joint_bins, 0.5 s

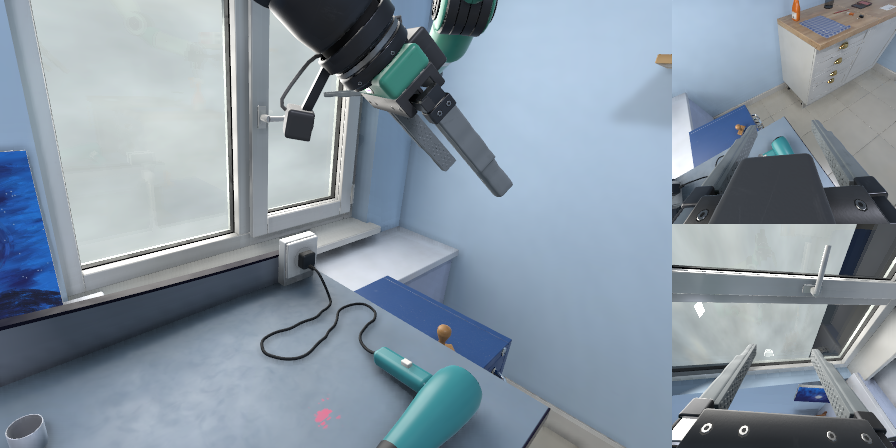R joints 45 26 51 -95 69 -6, 492 -369 577, 89 42 -16, -17 0 -98, 80. L joints -89 -37 128 29 -48 -39, -84 -45 508, -35 -68 -64, -89 45 0, 80. Torso joints 581. Base. Camera -263 304 587, 66 -65 -37, -68 -73 8

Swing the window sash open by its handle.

118 117 147 125 126 137 255 128 128 128 128 128 128 255 128 138 120 120
